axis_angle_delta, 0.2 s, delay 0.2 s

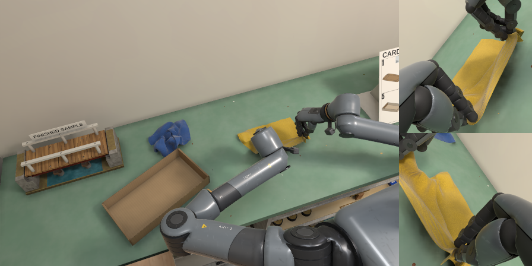R 520 -119 85, 1 0 -100, 89 46 1, 0, tips 16 38 125, 24 52 125, 6 50 126, -13 47 121. L 498 47 92, 0 0 -100, -86 52 0, 0, tips 8 -47 121, 23 -41 121, 6 -46 64, -14 -43 56. Camera -50 464 1027, 60 -19 -77, -38 -92 -7

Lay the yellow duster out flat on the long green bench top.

right position: -2.4 0.0 -2.5; rotation: 0.01 0.12 0.99 3.3; thumb: 0.3 2.1 -0.7; index: -0.1 -1.1 -0.4; middle: 0.0 -0.7 -0.3; ring: 0.0 0.0 0.0
left position: -2.8 0.0 -2.3; rotation: 0.03 -0.01 1.00 11.8; thumb: 1.1 -1.9 -0.8; index: -0.1 1.5 -0.9; middle: 0.0 0.0 0.0; ring: 0.0 0.0 0.0
